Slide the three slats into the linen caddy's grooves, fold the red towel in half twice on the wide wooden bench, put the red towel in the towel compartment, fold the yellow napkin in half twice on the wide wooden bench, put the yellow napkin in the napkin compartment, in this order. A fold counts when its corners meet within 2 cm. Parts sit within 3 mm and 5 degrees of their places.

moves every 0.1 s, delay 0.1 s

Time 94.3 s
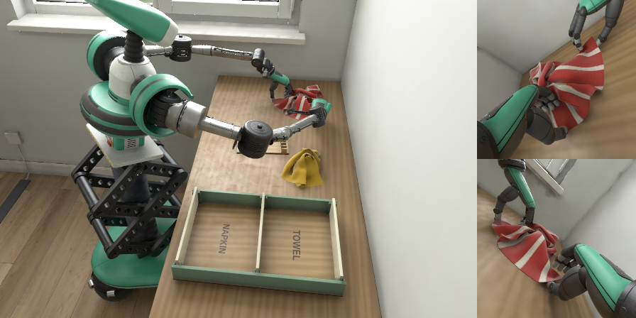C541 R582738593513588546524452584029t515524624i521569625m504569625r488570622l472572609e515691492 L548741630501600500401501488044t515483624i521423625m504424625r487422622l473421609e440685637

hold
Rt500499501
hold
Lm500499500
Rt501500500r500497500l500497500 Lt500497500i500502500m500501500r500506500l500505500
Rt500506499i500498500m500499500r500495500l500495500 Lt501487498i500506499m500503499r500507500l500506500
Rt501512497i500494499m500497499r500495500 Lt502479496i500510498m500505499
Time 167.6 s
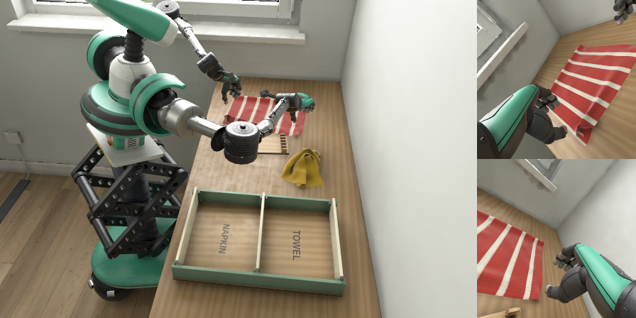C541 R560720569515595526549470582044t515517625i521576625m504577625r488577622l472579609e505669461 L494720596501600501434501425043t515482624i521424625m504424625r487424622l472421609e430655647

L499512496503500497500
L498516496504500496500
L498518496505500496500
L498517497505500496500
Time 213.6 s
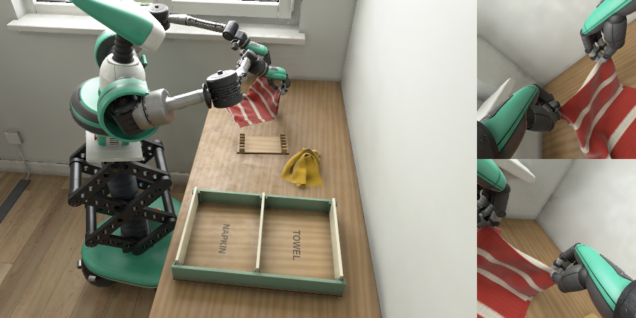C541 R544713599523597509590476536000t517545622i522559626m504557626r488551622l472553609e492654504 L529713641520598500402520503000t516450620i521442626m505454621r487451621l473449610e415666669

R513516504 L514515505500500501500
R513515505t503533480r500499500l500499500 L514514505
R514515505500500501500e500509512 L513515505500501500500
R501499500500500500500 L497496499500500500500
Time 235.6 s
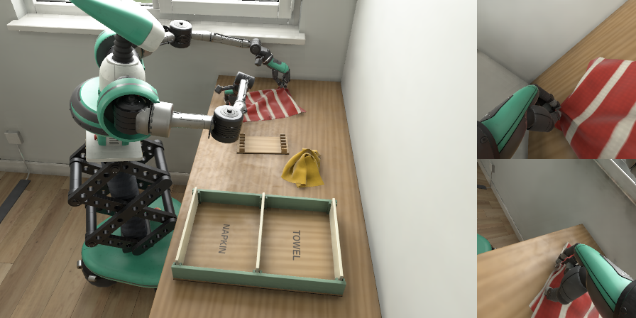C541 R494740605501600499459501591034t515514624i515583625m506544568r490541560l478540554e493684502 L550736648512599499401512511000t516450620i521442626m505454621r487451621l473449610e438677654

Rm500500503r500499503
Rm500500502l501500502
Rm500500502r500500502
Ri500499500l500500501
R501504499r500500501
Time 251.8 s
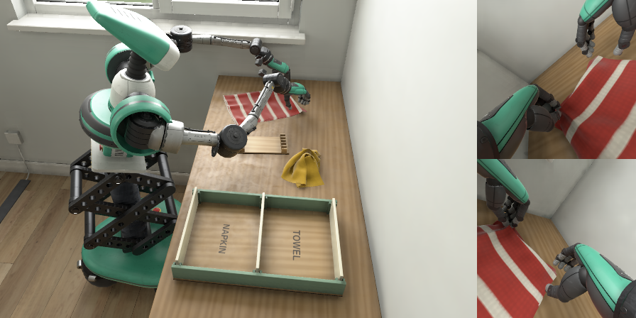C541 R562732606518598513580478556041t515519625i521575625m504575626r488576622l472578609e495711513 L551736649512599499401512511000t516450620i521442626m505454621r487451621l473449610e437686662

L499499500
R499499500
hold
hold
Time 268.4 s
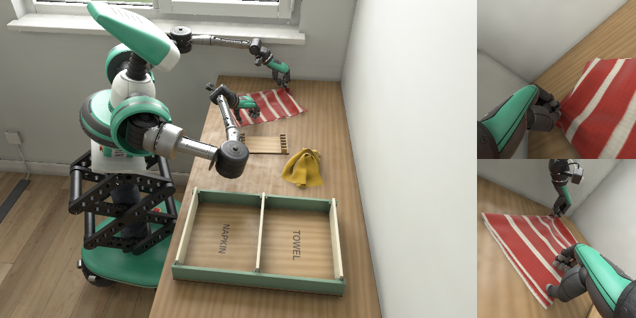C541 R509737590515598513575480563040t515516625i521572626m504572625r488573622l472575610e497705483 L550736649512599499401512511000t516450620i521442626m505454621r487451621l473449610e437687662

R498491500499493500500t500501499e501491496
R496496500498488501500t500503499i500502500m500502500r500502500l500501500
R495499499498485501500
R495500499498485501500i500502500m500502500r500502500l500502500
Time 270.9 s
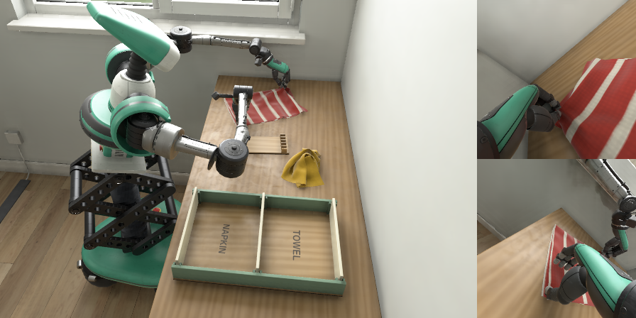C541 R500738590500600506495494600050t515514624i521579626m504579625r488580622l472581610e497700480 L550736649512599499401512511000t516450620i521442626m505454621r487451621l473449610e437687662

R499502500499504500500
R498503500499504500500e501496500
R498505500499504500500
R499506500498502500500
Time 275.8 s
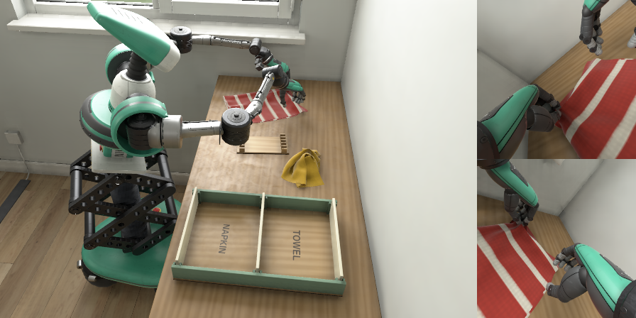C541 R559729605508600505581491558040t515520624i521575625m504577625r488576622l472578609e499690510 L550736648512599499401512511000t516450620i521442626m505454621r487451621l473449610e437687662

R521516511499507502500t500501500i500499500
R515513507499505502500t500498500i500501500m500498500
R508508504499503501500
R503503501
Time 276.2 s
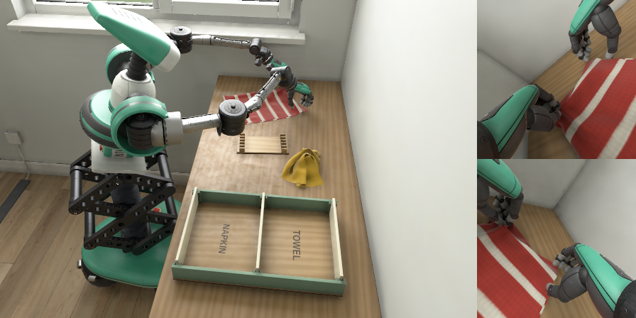C541 R565735608504600503586495551040t515520624i521575625m504575625r488575622l472577609e496691522 L550736649512599499401512511000t516450620i521442626m505454621r487451621l473449610e437687662

R501501500t500499500
hold
hold
R499502501
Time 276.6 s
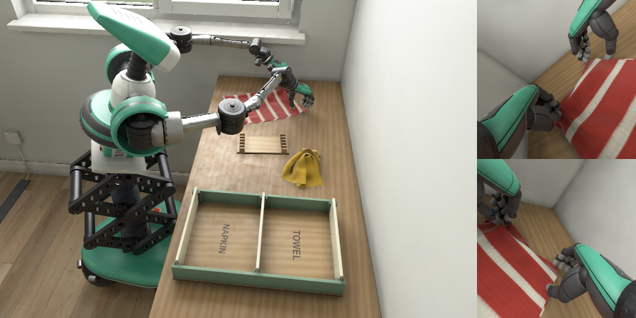C541 R566735608505600503586494552040t515519624i521575625m504574625r488575622l472577609e496691523 L550736649512599499401512511000t516450620i521442626m505454621r487451621l473449610e437687662

R499504501500501501500
R499507501499501502500
R500510501499501502500
R500511501499502501500
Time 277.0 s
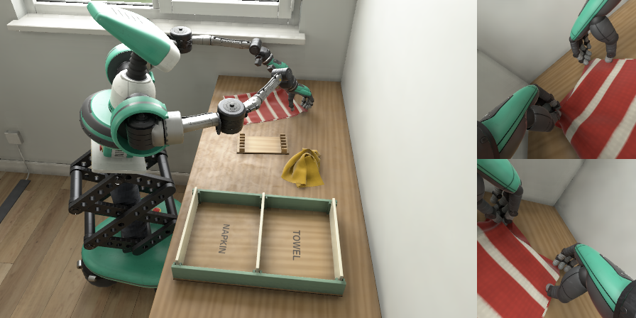C541 R565739609502600502587497550040t515519624i521575625m504574625r488575622l472577609e495692525 L550736649512599499401512511000t516450620i521442626m505454621r487451621l473449610e437687662

R500510501499502501500
R499507501499501501500
R500506501499500501500
R500506501499500501500i500499500
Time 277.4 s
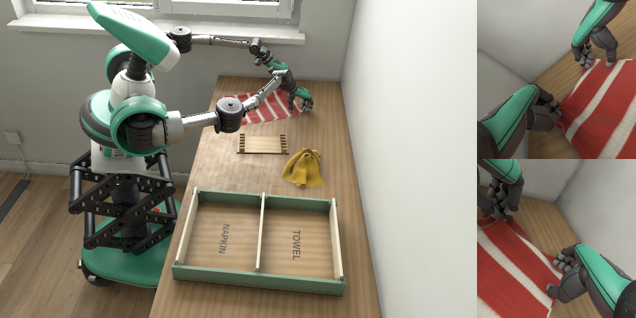C541 R565740609501600500587499549040t514520624i521575625m504574625r488575622l472577609e493693528 L550736648512599499401512511000t516450620i521442626m505454621r487451621l473449610e437687662

L501501500
hold
Rt502499501
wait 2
R499506499t502503500i500498500r500495500l500495500
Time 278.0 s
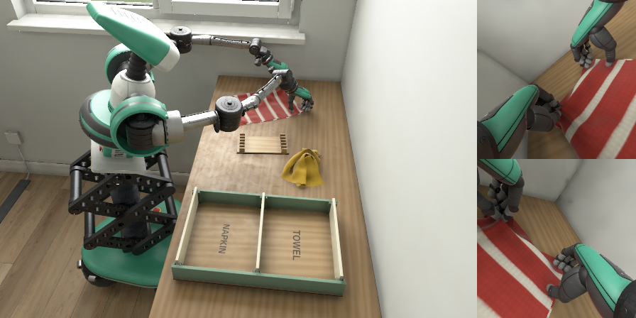C541 R565740609501600500587499549039t514520624i521575625m504574625r488575622l472577609e493693528 L550736648512599499401512511000t516450620i521442626m505454621r487451621l473449610e437687662

R498506499t502514498i500493499m500497500r500494500l500494500
R497506498t503526493i500486497m500493498
R497506498t505537486i500479494m500489497r500497500l500497500
R498506498t504531486i499481494m500489497r500496500l500496500
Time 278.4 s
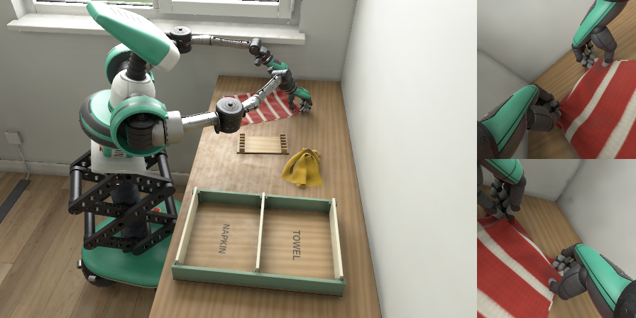C541 R564741609501600500587499549008t516542619i521563623m504567623r488569622l472571609e494693526 L550736648512599499401512511000t516450620i521442626m505454621r487451621l473449610e437687662

R498504498t502517493i499487497m500492499r500495500l500495500
R497505498t501511496r500495500l500495500
R497505498t502512495i500486496m500494499r500495500l500495500
R497505498t501512495i500486496m501493499r500495500l500495500
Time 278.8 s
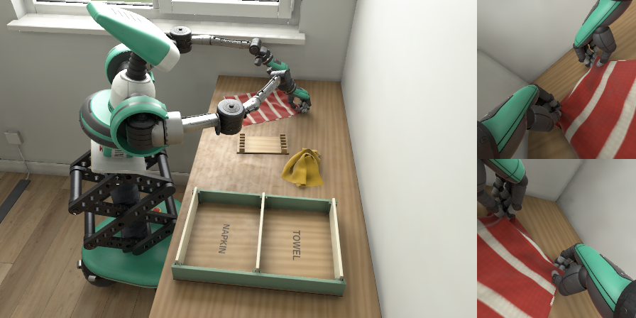C541 R563741608502600500587498549001t517546618i520562624m504563623r488564622l472566609e495693524 L550736648512599499401512511000t516450620i521442626m505454621r487451621l473449610e437687662

R497505498
R496505497i500486496m501493499r500497500l501497500
R496506497t502518491i500483494m500491497r500498500
R497506497t502521489i500481493m500490497r500498500l500498500
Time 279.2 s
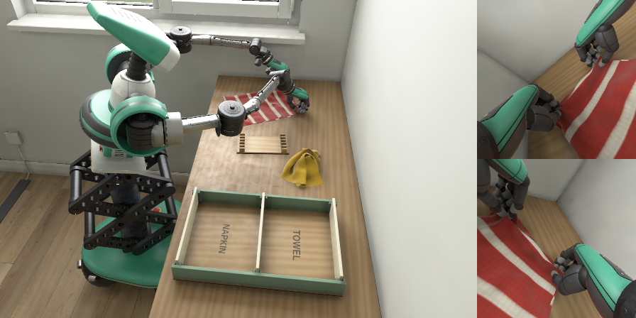C541 R562740608502600501587498549001t517546619i521562624m504562624r488559622l473561609e496694522 L550736648512599499401512511000t516450620i521442626m505454621r487451621l473449610e437687662

R497506498t502522488i500480493e501499497
R497506498t502522487i499479492m500489496r500498500l500498500
R496506497t502523487
R495506497i498478491m501489496r500498500l500498500
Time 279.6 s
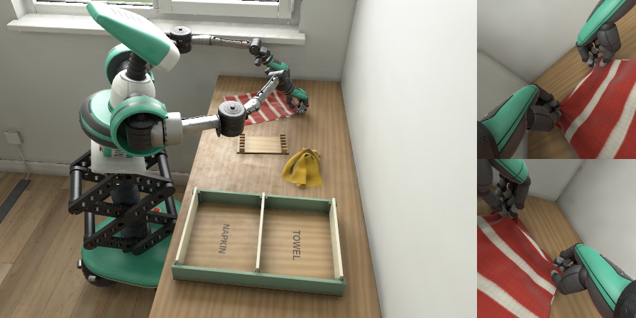C541 R561740607502600501587498549000t517547619i520562625m503561624r488557622l472559609e496693521 L550736648512599499401512511000t516450620i521442626m505454621r487451621l473449610e437687662

R496506497m501489496
R497507497t503524486i501477491
R497507497m501489496r500499500l500499500
R497506497t503524486
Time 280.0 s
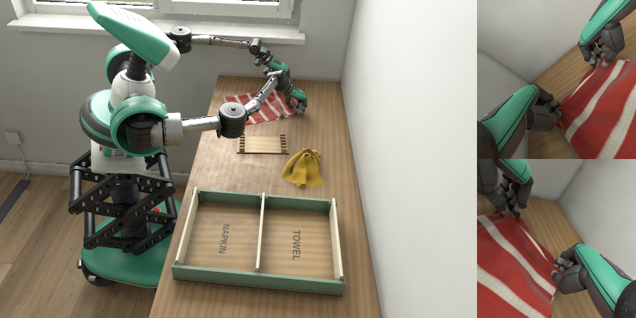C541 R560740606502600501587498549000t519547619i523561625m504560624r488556622l472558609e497693519 L550736648512599499401512511000t516450620i521442626m505454621r487451621l473449610e437687662

R496506499m501489496r500499500l500499500
R497506499t500525486i495477491r500499500
Rl500499500
Rt500525485m500490495r500499500
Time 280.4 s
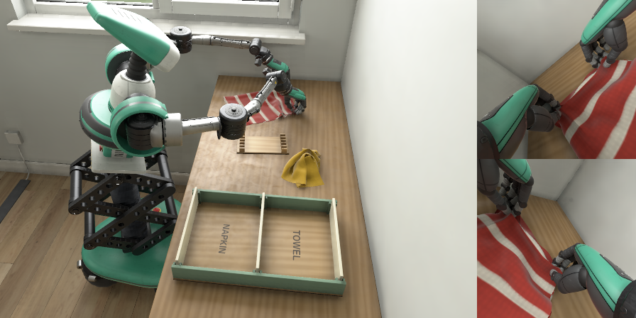C541 R559740606502600501587498549000t519548620i522562626m504558624r488555622l472557609e497693518 L550736648512599499401512511000t516450620i521442626m505454621r487451621l473449610e437687662

Rt501525485i498474490m500489496r500498500l501498500
hold
Ri499474489
R501504499500500500500t502527484i500473489m502489495r500499500l500498500 L500499500
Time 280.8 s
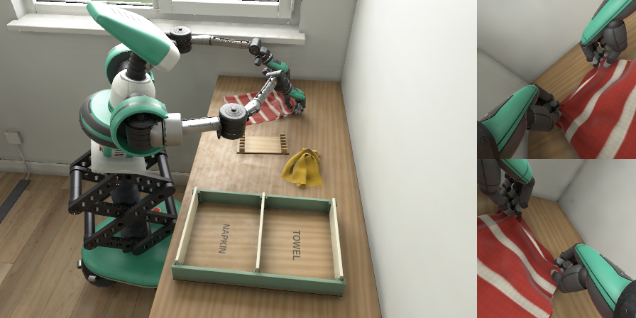C541 R559740606502600501587498549000t519548620i521561626m503557625r488553622l473555609e497693518 L550736648512599499401512511000t516450620i521442626m505454621r487451621l473449610e437687662

R501502499500500499500r500499500 L499497500500500499500
R500498499501499498500 L498495499
R501493499502499497500r500499500 L497495499500500498500
R501488499503499495500i501473488m500489495 L496494499499500497500
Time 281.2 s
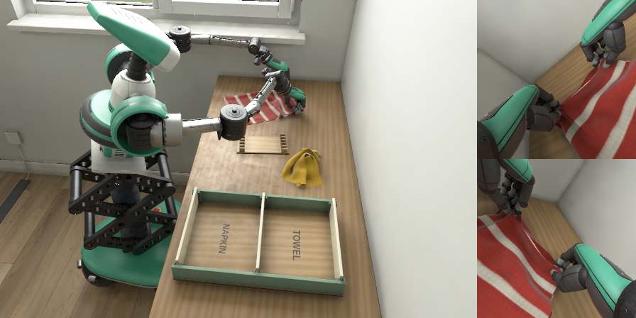C541 R560738606506600503586494550000t519548620i518562627m504556625r488552622l472553609e498693516 L549734648515599499402515511000t516450620i521442626m505454621r487451621l473449610e436686663

R501485500503498494500 L495493499e493495504
R502485500503498495500 L495492499500500498500
R502486500503499495500t501527483i498472488m501490495r500499500l500499500 L496491499500500497500
R501488499503499496500 L496494499
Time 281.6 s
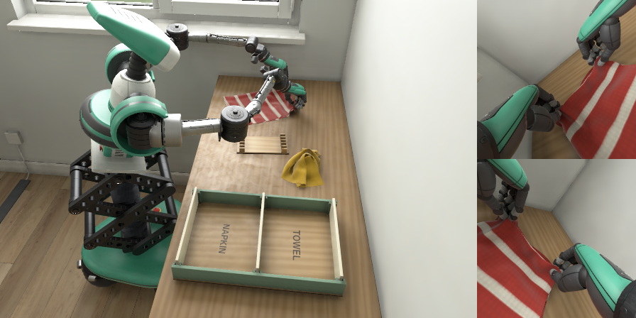C541 R561732606514599508584484551000t521548620i523562627m504552624r488551622l472553609e499692512 L548731648518598498402518511000t516450620i521442626m505454621r487451621l473449610e432685665

R501490500502499496500t500528483 L497495499499500498500
R500493500501499497500 L498496500
R500496500r500499500 L499497500
Rt499528483i496471487m501493496l500499500
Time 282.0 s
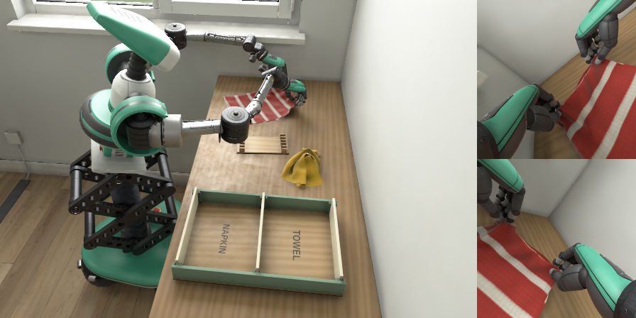C541 R561729606517598510583481552000t522549620i523562627m504552623r488550622l472552609e499691510 L547729648520598498403520511000t516450620i521442626m505454621r487451621l473449610e431684666

R500500500501500500500
Rm501492496
hold
L499501500
R499501500e499496501
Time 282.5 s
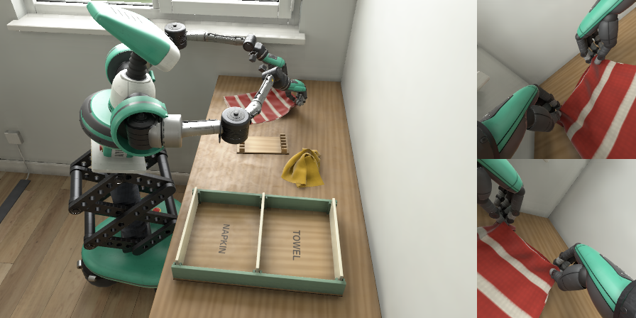C541 R561729607517598511583480552000t521549621i522562627m505552624r488550622l472551609e499691510 L547729648520598498403520511000t516450620i521442626m505454621r487451621l473449610e431685666

R500502500e497493502 L500501500e500494498
Re495492503 L500500499e501491496
Re493491504 Le500490495
Re491489505 L500501500e500488494
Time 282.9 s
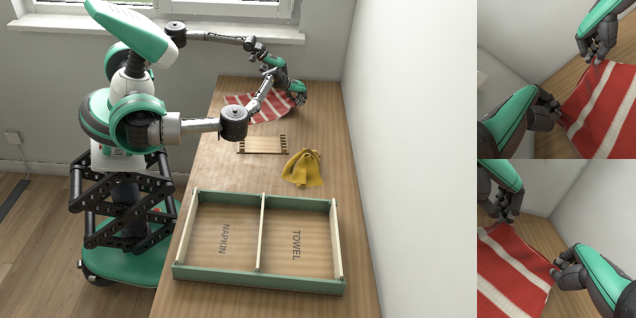C541 R561730607517598510583480552000t521549621i522562627m505552624r488550622l472551609e497688511 L547729647520598497403520511000t516450620i521442626m505454621r487451621l473449610e431681664

Re490487506 Le501486492
Re489487507 L499502500e501486492
Re489486507 Le500487492
Re489487508 Le501488491
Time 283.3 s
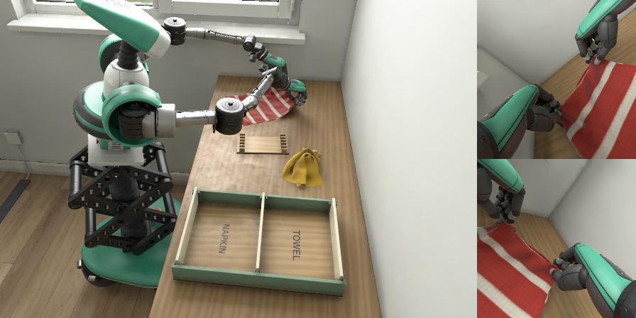C541 R561730607517598510583480552000t521549621i522562627m505552624r488550622l472551609e493681514 L547729647520598497403520511000t516450620i521442626m505454621r487451621l473449610e431675661

R499500500e489488508 L500500500e501488491
Re490489507 Le501489492
Re492491506 Le501492494
R500500499e494494505 L500499500e500494495
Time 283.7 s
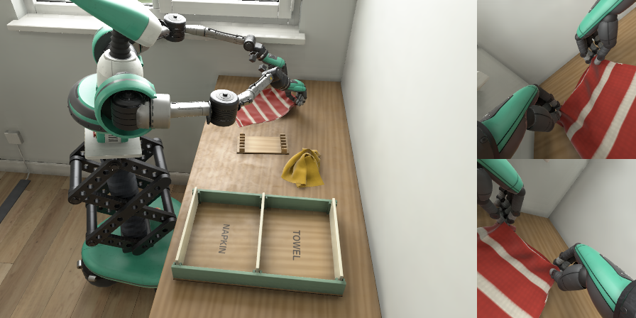C541 R561730607517598510583480552000t521549621i522562627m505552624r488550622l472551609e488677517 L547729647520598497403520511000t516450620i521442626m505454621r487451621l473449610e432671657

R500498500
R500498500
hold
hold
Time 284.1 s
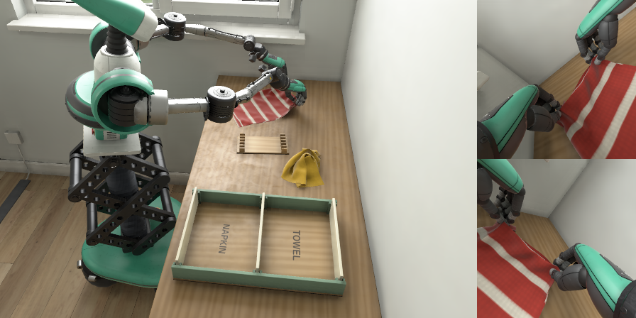C541 R561730607517598510583480552000t521549621i522562627m505552624r488550622l472551609e487676517 L547730648520598497403520511000t516450620i521442626m505454621r487451621l473449610e432670656

hold
hold
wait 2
R501501500 L501501500
R502503500500499499500 L502502500
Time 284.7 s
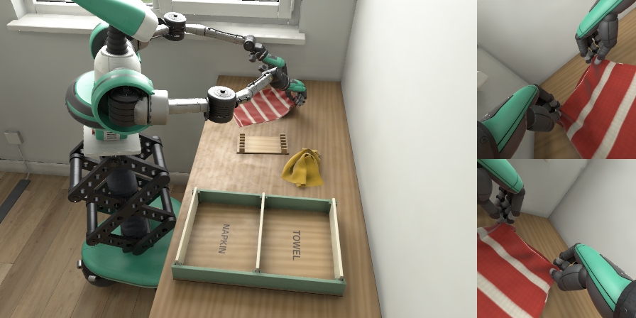C541 R561730607517598510583480552000t521549621i522562627m505552624r488550622l472551609e487676517 L547730648520598498403520511000t516450620i521442626m505454621r487451621l473449610e432670656

R502506501501499498500 L503506501
R502508501501499498500 L504509502
R501510501501499498500 L504510501
R500510500501499498500 L502510500500500501500
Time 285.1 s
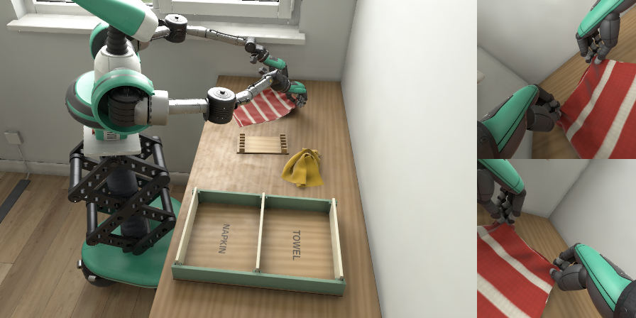C541 R562733607519598512582478553000t521549621i522562627m505552624r488550622l472551609e487678518 L549733648519598497403520511000t516450620i521442626m505454621r487451621l473449610e434672654

R499511499 L500511500501500502500
R498510499 L499510499501500502500
R497508499 L498507499
R497505500 L499504500500500501500t504474484i498526488m500502499
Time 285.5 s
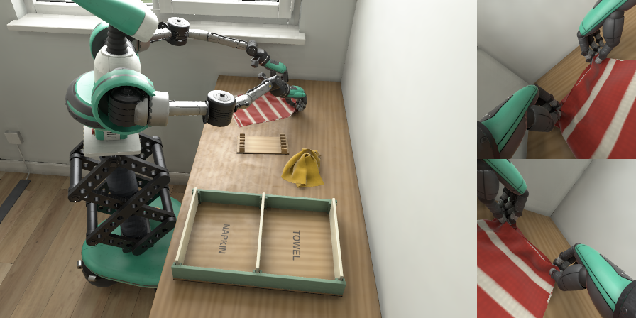C541 R562737607520597513581476553000t521549621i522562627m505552624r488550622l472551609e486680517 L549737648517599498402517512000t516450620i521442626m505454621r487451621l473449610e435674653

R500502500t498519490i498476491m500496498r500502500l500502500 L501502501t503482490i498520492m500499501r500498500l499498500
Rt495502499i498487496m499501500r500506500l499506500 L503501500t501499499i499510496m500493503r500494500l500495500
R502500500t494484503i498499498m499510501r500509499l500512500 L503500500t500517504i500497499m499486504r500490500l499485501
Rt493487503i498495498m499506501r500506500l500506500 L503499500t500514504i501502499m499490504r500493500l499493500
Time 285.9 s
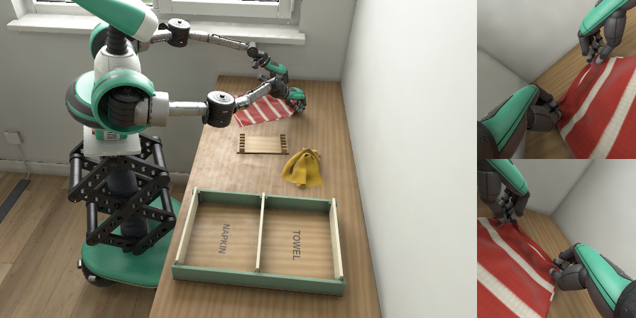C541 R562738607520597513581476553000t521548621i522562627m504553624r488553622l472555609e486681518 L549739648516599498402516511000t515451621i521441626m505452621r487448621l473446609e437675652

R502500501t493480503i499500498m500511501r500509500l501507500 L503499500500500501500t500522504i500497499m499488503r500491500l500492499
R502499501t497491502i500501500m500504501r500504500 L502500499t500509502i500499500m500492502r500497500l501499499
R502499501t499491501i500508500m500508500r500509500l500508500 L503499499t500508500i500493499m500487501r500492500l501493500
R502499501t501499500i500503500m500502500r500503500l500504500 L503499499t500500499i500497499m500491501r500498500l500498500
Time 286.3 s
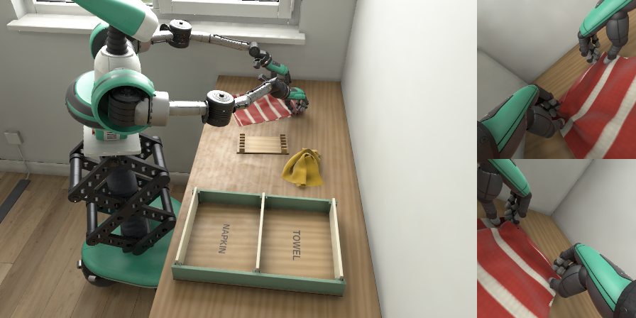C541 R563738607520597513581476553017t514530625i521561625m504563625r488562621l473564609e485681520 L550739648515599498402515511016t515470625i521438626m504440625r487439621l473437609e438675650

R502500501t501495500i500508500m500506500r500508500l500508500 L503500499t500505500i500492499m500487501r500493500l500493500
R501499501t501499500i500502500m500501500r500502500l500502500 L502499500t500502500i500496499m500492500r500497500l500497500
R500494500t500494500i500507500m500506500r500506500l500506500 L501494500t500508500i500490499m501488499r500492500l500492500
R498487499t500497500i500501500m500501500r500501500l500501500 L499487500500500499500t500504500i500495500m501493500r500496500l500496500
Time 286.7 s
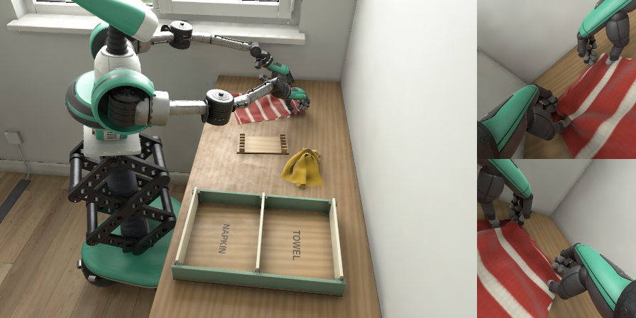C541 R563738608520597513581477553026t515527625i521568625m504568625r488568621l472570609e485681520 L552738648515599498402515511029t515473624i521430624m504428625r487433621l473431609e439675649

R496480498501500499500t500493500i500506500m500507500r500506500l500507500e506489488 L496481500500500497500t500508500i500492501m500493500r500492500l500492500
R495476498t500498500i500501500m500502500r500502500l500502500 L494477500500500497500i500498501m500501500
R495479497t500494500i500506500m500506500r500506500l500506500 L494479500500500497500t500505500r500495500l500495500
R496486497500500500500 L496485500m500503500
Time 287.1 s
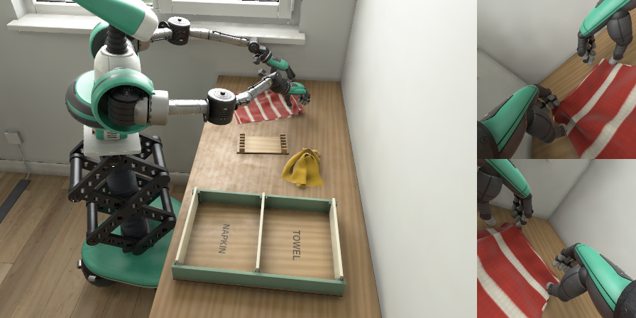C541 R562730607521597514581475553036t515521625i521572625m504573625r488573622l472575609e488676515 L550730648519598498402519511043t515481624i521423625m504421625r487425621l473423609e435671654

R499493499 L499492501
R501497499
R500499500 L500499500
hold
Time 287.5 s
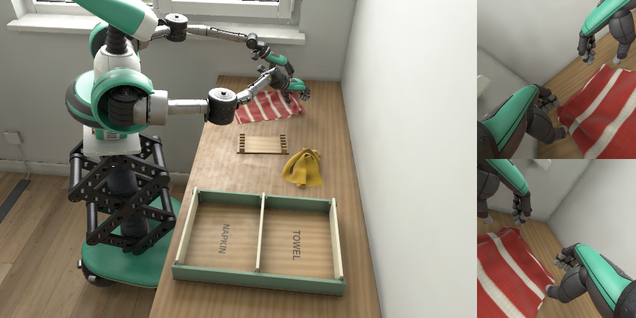C541 R562727606521597513581475553043t515517625i521576625m504576625r488577622l472579609e488675514 L550727648520598498403520511044t515482624i521424625m504424625r487423621l473421609e434670655

R498499500 L499498500
R495499499 L496498499
R491498497 L492498498e493493507
R483496495499500501500 L485496496500500501500
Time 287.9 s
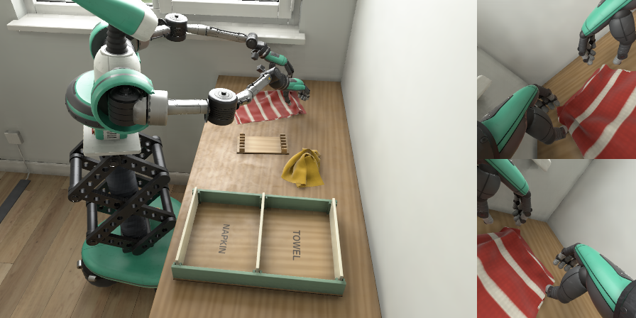C541 R560727606521597514581475553043t515517625i521576625m504576625r488577622l472579609e489675512 L549727648520598498403520511044t515482624i521424625m504424625r487423621l473421609e433669656

R476494492498500503500 L477494494500500502500
R469493491498500504500e504493479 L471493492500501502500
R465494490498500504500 L467494492500501503500
R463496489497500504500 L465495492500501503500
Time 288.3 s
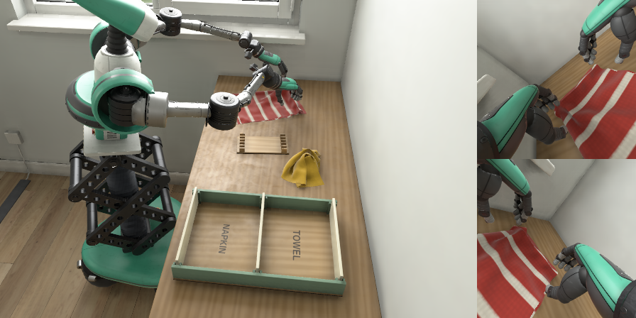C541 R549725603518598512582479553044t515517625i521576625m504576625r488577622l472579609e491673503 L538724645518598498402518512044t515482624i521424625m504424625r487423621l473421609e423664663

R463498488497500505500 L464497492500501504500
R464499489497500505500e502496484 L464499492500501504500
R464501490497500505500 L465501491500500504500e476495510
R464503491497500505500 L465503490500500504500
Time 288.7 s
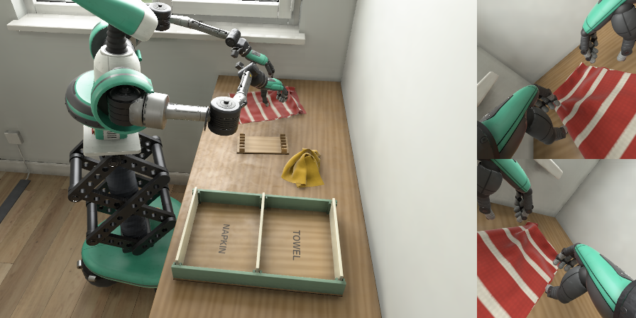C541 R531724597511599507583487554044t515517625i521576625m504576625r488577622l472579609e492672495 L521724641512599499402512512044t515482624i521424625m504424625r487423621l473421609e411663668

R465504492497500504500 L464504490500500504500
R467506492497500504500 L463506491501500505500
R471505492497501504500 L465505491501500504500
R474509493498501504500 L470510492500500504500
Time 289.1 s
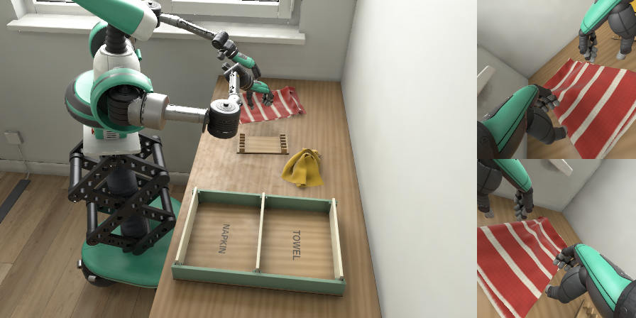C541 R517726593506600504584493554044t515517625i521576625m504576625r488577622l472579609e491673492 L505726637507600500401507512044t515482624i521424625m504424625r487423621l473421609e401663671

R478513494498500503500 L476514493500499504500
R485512496498500502500 L485513495
R492508499 L492509498
R496504500e501498501 L497505500500500501500
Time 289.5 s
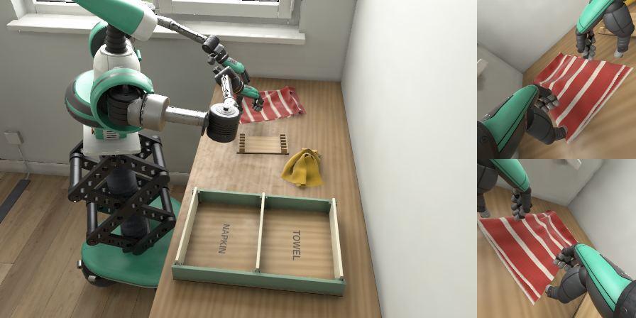C541 R510731591503600502584496554044t515517625i521576625m504576625r488577622l472579609e491676491 L498731635504600500401504511044t515482624i521424625m504424625r487423621l473421609e396664672

R499501500500499501500 L499501500e502497500
hold
R501499500500500500500
hold
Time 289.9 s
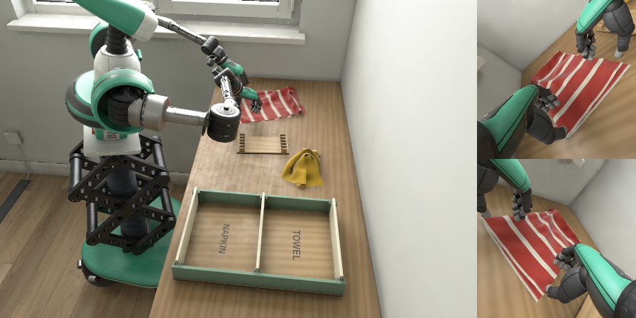C541 R510731591502600501584497554044t515517625i521576625m504576625r488577622l472579609e491675491 L498731635503600500401503511044t515482624i521424625m504424625r487423621l473421609e397663672

R499501500 L500501500
R499503501 L501503499500501500500
R500506501500499500500 L502506499500502500500
R501509501 L501508499500503501500
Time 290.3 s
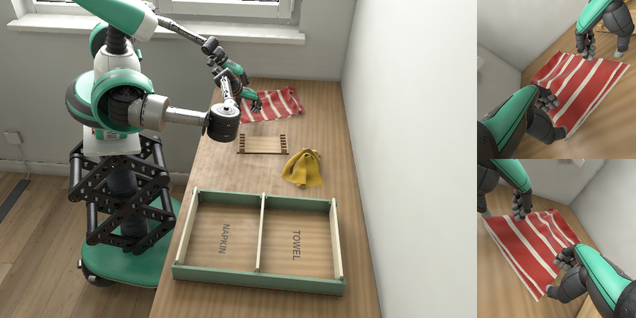C541 R510733592503600501584497554044t515517625i521576625m504576625r488577622l472579609e491676492 L498733634503600500401503513044t515482624i521424625m504424625r487423621l473421609e398664672

R500510500500499499500 L501509498500504501500
R499510500500498499500 L501509498500503500500
R500510500 L501510498500502500500
R500509500501499500500 L501510498500502500500
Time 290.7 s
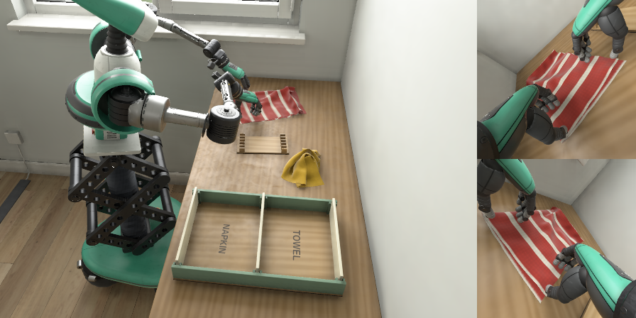C541 R510737592503600501583496556044t515517625i521576625m504576625r488577622l472579609e491678492 L498736634502600500401502517044t515482624i521424625m504424625r487423621l473421609e399665672

R500509500 L500509499
R500509500 L500509500
R500507501 L500507500
R500505500 L500505500
